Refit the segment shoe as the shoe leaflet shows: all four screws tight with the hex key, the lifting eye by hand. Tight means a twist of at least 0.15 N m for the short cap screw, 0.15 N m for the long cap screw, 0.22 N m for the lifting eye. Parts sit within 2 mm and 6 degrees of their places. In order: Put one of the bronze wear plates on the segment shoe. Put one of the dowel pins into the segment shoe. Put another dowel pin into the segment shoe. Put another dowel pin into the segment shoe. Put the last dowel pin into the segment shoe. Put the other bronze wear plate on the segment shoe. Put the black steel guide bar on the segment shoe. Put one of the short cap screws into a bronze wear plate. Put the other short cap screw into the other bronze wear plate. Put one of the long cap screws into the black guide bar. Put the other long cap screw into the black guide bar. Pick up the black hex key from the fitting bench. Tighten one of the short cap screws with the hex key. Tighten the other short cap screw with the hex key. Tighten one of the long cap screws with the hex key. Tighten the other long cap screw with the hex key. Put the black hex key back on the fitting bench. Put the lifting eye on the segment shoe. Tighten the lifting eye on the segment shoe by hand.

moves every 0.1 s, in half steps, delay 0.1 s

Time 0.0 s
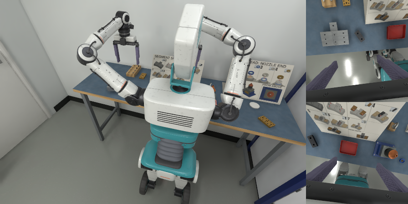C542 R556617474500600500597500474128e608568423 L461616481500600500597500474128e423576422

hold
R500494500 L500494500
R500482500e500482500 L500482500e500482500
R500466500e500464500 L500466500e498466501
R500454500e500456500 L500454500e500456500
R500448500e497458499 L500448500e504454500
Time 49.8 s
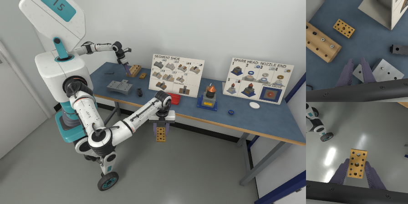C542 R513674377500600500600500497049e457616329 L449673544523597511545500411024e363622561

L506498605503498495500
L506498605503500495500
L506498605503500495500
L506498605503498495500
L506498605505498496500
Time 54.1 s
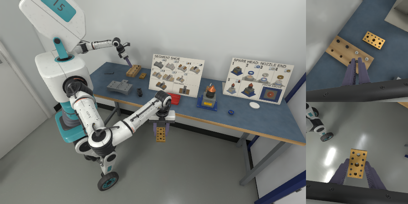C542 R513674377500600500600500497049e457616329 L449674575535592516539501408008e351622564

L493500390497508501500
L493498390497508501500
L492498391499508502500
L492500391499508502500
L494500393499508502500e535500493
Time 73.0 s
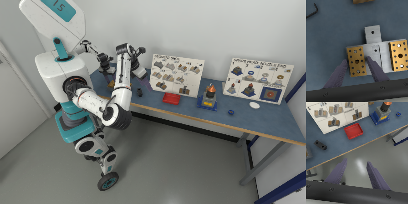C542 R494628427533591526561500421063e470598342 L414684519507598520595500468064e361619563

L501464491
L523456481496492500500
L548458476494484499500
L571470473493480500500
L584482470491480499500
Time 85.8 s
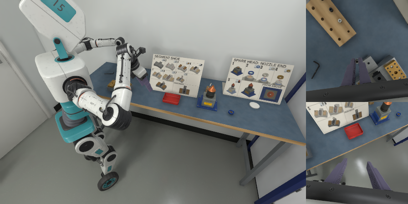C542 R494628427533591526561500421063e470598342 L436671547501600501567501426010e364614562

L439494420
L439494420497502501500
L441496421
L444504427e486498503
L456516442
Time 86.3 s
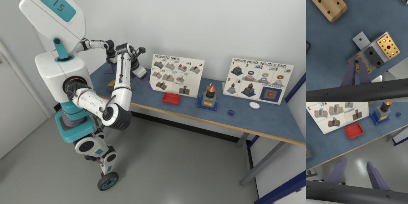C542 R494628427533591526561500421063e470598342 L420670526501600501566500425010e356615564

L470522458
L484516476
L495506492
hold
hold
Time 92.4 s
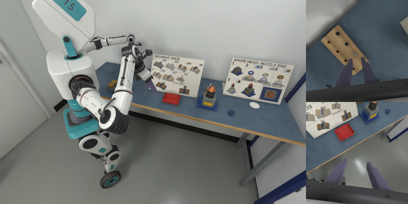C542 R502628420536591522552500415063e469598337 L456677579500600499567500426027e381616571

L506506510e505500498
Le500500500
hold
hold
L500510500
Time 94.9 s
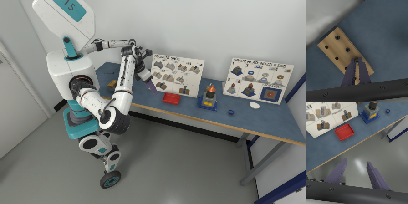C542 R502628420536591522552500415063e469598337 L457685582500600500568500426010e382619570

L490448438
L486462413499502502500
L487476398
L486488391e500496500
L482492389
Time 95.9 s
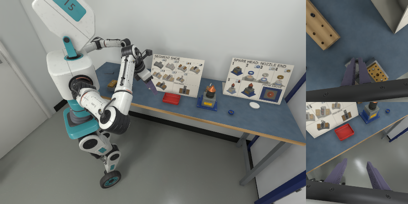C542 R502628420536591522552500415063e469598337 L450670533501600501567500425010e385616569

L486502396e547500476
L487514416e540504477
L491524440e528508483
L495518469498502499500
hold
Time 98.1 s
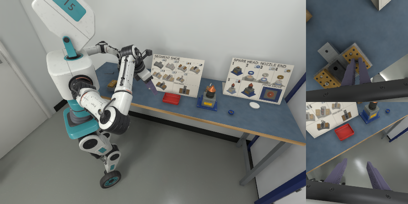C542 R502628420536591522552500415063e469598337 L446681508501600500566500425010e396621563

hold
L497504501
hold
L498504499
L501504498
hold
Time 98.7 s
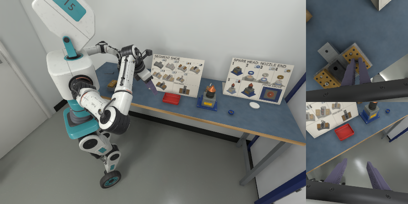C542 R502628420536591522552500415063e469598337 L446681508501600500566500425010e396621563

L500506500
L499506502
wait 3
L497504501
hold
L498504499
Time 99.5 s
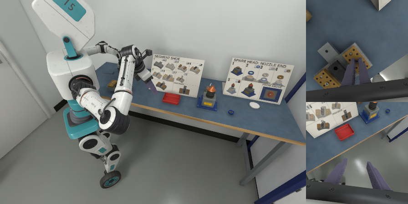C542 R502628420536591522552500415063e469598337 L446681508501600500566499425010e396621563

hold
L501504498
L502504501
hold
L501504503
L500504504
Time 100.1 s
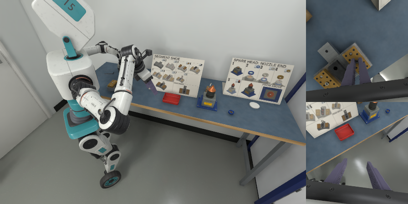C542 R502628420536591522552500415063e469598337 L446681508500600500566500425010e396621563

L498504504
L496504503
L496504500
L496504498
L501504498501500503500
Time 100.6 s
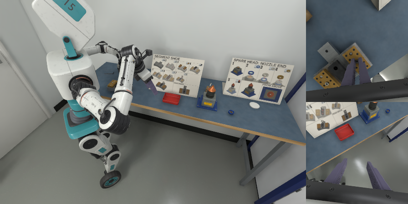C542 R502628420536591522552500415063e469598337 L446681508501600500566499425010e395622563

hold
L504498502
L505498503
L503498504
L502500505
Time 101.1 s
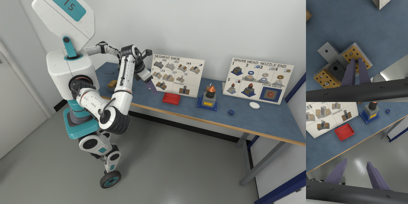C542 R502628420536591522552500415063e469598337 L446681508499600500566501425010e396622563

L497500505
L496500503
L497500501
L499500497
L502500496
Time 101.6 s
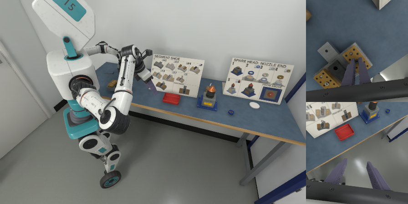C542 R502628420536591522552500415063e469598337 L446681508500600500566500425010e395622563

L504500497
L506500501
L505500503
L503500504
L501502503
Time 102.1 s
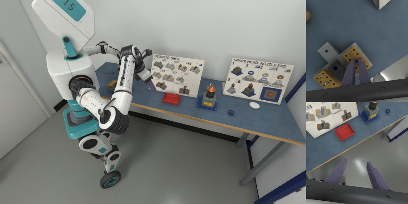C542 R502628420536591522552500415063e469598337 L446681508499600500566501425010e396622563

hold
hold
L501500503500500500514
hold
hold
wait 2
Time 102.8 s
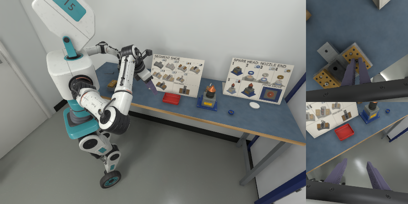C542 R502628420536591522552500415063e469598337 L446682508500600500566500425018e396622563

L500500500
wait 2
L500488500500500500504
L502474505
L505462531
L510460562
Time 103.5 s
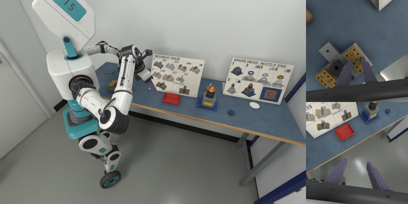C542 R502628420536591522552500415063e469598337 L447679508500600500566500425028e396621563

L515470589500498500500
L517486603
L517496608
L519500609
L519502609e472492511
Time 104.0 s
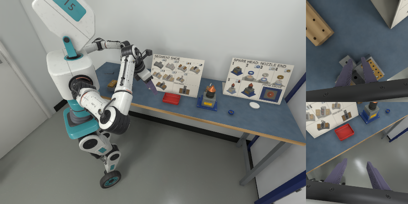C542 R502628420536591522552500415063e469598337 L450672532500600500567500425028e386617569

L519502609e483488507
L517502608
L518502606503498499500
L519502609
L519502609
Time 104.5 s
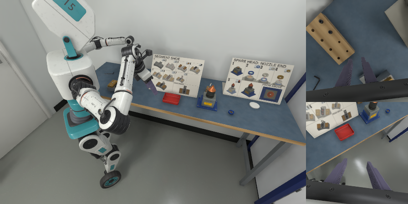C542 R502628420536591522552500415063e469598337 L455673562499600500567500426028e382615570

L520506607
L519512600
L517522581
L513528557503498499500
L506520529
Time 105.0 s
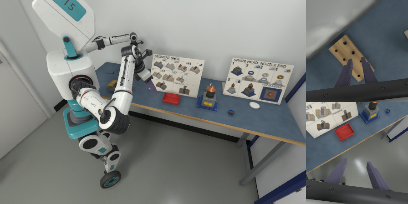C542 R502628420536591522552500415063e469598337 L459675588499600499567500426028e389615568

hold
hold
hold
L503512499
L503524499
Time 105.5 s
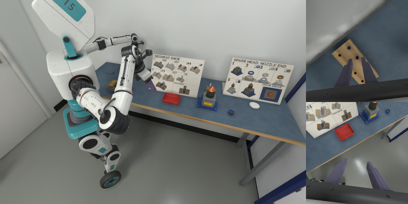C542 R502628420536591522552500415063e469598337 L460678593500600500568501427028e390616567

L503532499
L502532501
L500526500
L500518500
hold
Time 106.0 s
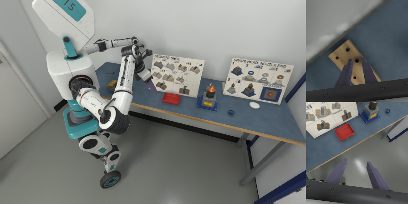C542 R502628420536591522552500415063e469598337 L461686593499600500568501427028e391619566

hold
hold
L500500500498500499471
Le497494501
hold
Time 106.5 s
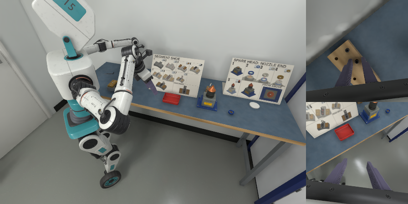C542 R502628420536591522552500415063e469598337 L461687593500600500568500427028e391620566

hold
hold
L500500500
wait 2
L500484500
L500468500
L500456500
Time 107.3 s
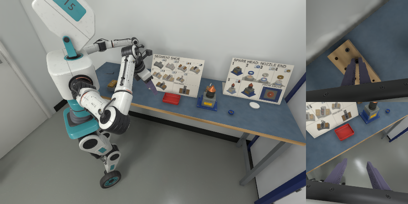C542 R502628420536591522552500415063e469598337 L461685593500600500568500427010e390618566

L498452495
L491448473
L479450448500502500500
L471460426e450490521
L464474412e456490519
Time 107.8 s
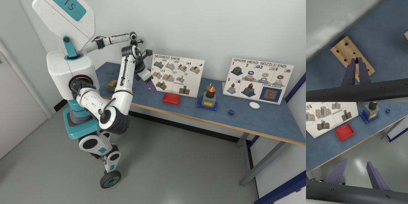C542 R502628420536591522552500415063e469598337 L459672587501600501567500426010e386614569

L463486405
L462490404
L462490404
L463490402
L463492402499502502500
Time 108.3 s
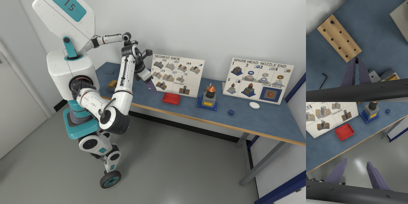C542 R502628420536591522552500415063e469598337 L449667563501600501567500426010e375613573

L463492402
L464492403
L464492403
L464496403496502503500e520494494
L464502408
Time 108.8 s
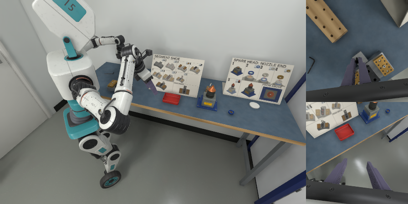C542 R502628420536591522552500415063e469598337 L439665536501600502567501425010e375614573

L471514426
L480524448
L491518473
L497506492
hold
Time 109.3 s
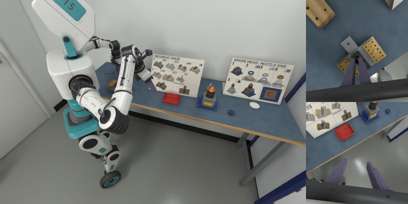C542 R502628420536591522552500415063e469598337 L432668520500600500566500425010e380614571

hold
L500522500
L500544500
L500548500
L500538500
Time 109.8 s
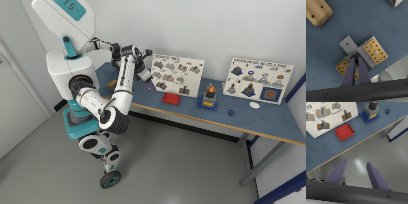C542 R502628420536591522552500415063e469598337 L432674519500600500566500425010e379617571

L500526500
L500516500
L500508500
hold
hold
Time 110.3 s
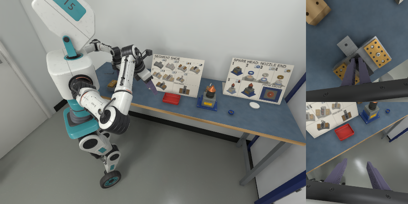C542 R502628420536591522552500415063e469598337 L432679519500600500566500425010e378620571

hold
L502498501500500500513
hold
hold
hold
hold
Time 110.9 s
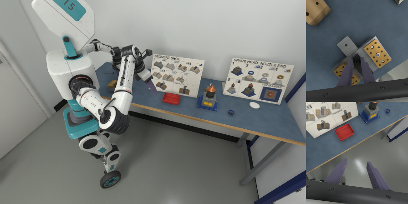C542 R502628420536591522552500415063e469598337 L433679519500600500566500425023e378620571

hold
L498488499500500500504
L500474504
L511464528501500498500
L522462555504500495500
L529474578504500495500
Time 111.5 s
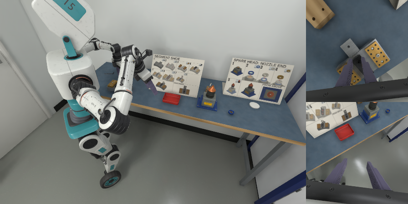C542 R502628420536591522552500415063e469598337 L434673524501600501566500425027e377618572

L534488592504498495500
L535498594504498495500
L537502595504500495500e482492505
L537504595504500495500e488494503
L536502597505498494500e490496502
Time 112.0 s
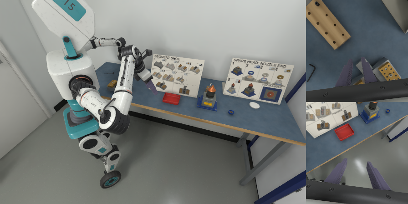C542 R502628420536591522552500415063e469598337 L443671549505600504566500425027e371615573

L536504597507498495500
L537504595507500495500
L537504593505500494500
L537504595505500494500
L537506595507500495500
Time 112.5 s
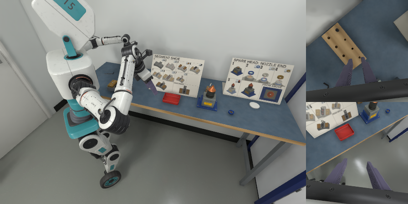C542 R502628420536591522552500415063e469597337 L453672575509599508567499426027e372615573

L538506596507498495500
L537508593505498494500
L536514588505500494500
L529522569507500495500
L520528545507500495500
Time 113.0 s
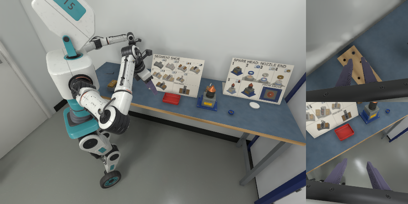C542 R502628420536591522552500415063e469597337 L462675600514598511567499426027e381616571

L511520523
hold
L502500501
hold
L500502500
L500512500
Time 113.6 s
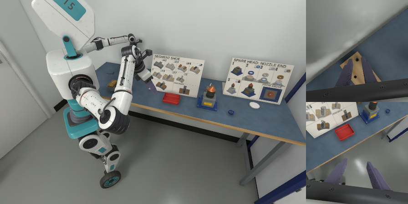C542 R502628420536591522552500415063e469597337 L464678605515598514567500426027e383617570

L501522498
L503530499e498506499
L502534501
L500526500
L500516500
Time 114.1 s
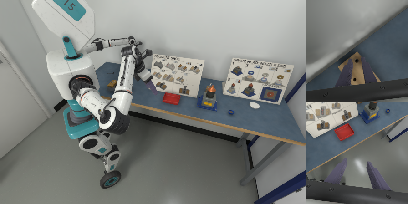C542 R502628420536591522552500415063e469598337 L464684605515598514567500426027e383619569

L500508500
hold
hold
hold
L500500500500500500472
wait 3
